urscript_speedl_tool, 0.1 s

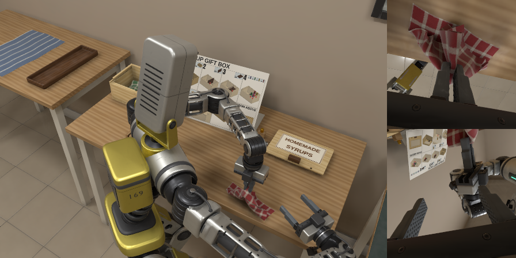R 328 990 724, -51 -4 86, -86 0 -51, 80. L 198 1047 840, 0 100 0, 86 0 -51, 8. Base. Camera 1150, 0 67 74, 100 0 0

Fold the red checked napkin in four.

speedl(in_tool([0.000, 0.000, 0.000, 0.00, 0.00, 0.00]), a=5) # right
rq_move(69) # right
speedl(in_tool([0.000, 0.000, 0.000, 0.00, 0.00, 0.00]), a=5) # left
rq_move(237) # left
set_base([0.000, 0.000, 0.00])
